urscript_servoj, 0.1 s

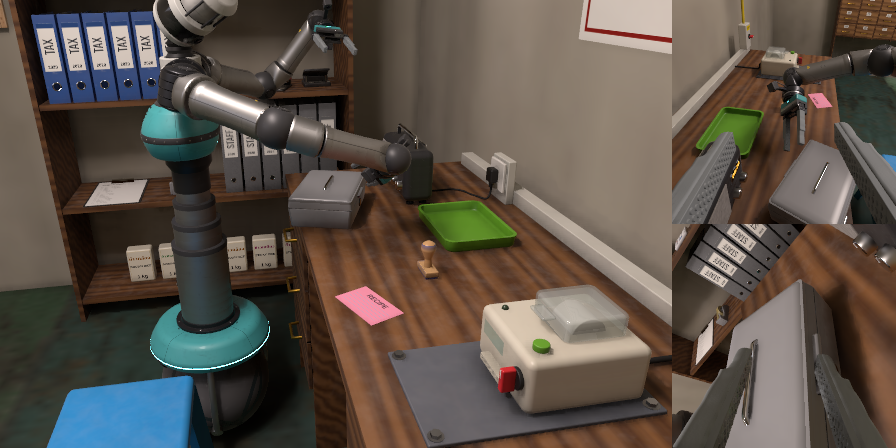R joints 75 49 -94 54 -24 85 -51, 451 -179 123, -13 90 -42, 59 -27 -76, 51. L joints 61 39 -13 89 -66 89 -28, 447 115 405, 13 -95 -29, -98 -17 13, 80. Torso joints 180. Camera 149 -1579 588, 15 91 -39, 99 -17 -2
servoj([1.3077, 0.8537, -1.6461, 0.9474, -0.4112, 1.4779, -0.8887]) # right
rq_move(92) # right
servoj([1.0606, 0.6839, -0.2310, 1.5498, -1.1523, 1.5575, -0.4907]) # left
rq_move(0) # left
set_torso([0.180])

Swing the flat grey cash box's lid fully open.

servoj([1.2491, 0.6908, -1.6436, 0.6657, -0.4047, 1.6289, -0.9757]) # right
servoj([1.0599, 0.6839, -0.2302, 1.5499, -1.1512, 1.5576, -0.4914]) # left
